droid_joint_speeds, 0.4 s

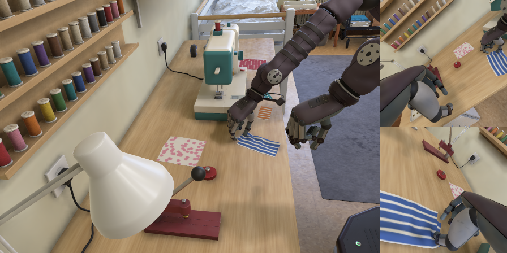R joints -11 52 -3 87 1 10 -44, 718 -91 15, 11 -10 -99, 72 69 1, 16, tips 15 20 139, 15 65 141, 7 35 80, -9 32 70, -22 31 63. L joints 67 61 99 134 -105 80 69, 544 203 203, 0 0 -100, -100 0 0, 8, tips 15 -24 139, 15 -60 141, 7 -35 80, -9 -32 70, -22 -32 62. Torso joints 462. Camera 677 841 674, 20 -81 -55, -98 -19 -8

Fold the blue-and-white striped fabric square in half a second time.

[-0.03, -0.06, -0.02, 0.02, 0.00, 0.05, 0.02, 0.98, 0.003, 0.027, -0.003, 0.005, -0.038, -0.012, 0.000, 0.000, -0.010, 0.000, -0.002, -0.009, 0.000, 0.000, -0.008, 0.00, 0.00, 0.00, 0.00, 0.00, 0.00, 0.00, 0.93, 0.000, 0.000, 0.000, 0.000, 0.000, 0.000, 0.000, 0.000, 0.000, 0.000, 0.000, 0.000, 0.000, 0.000, 0.000, 0.000]
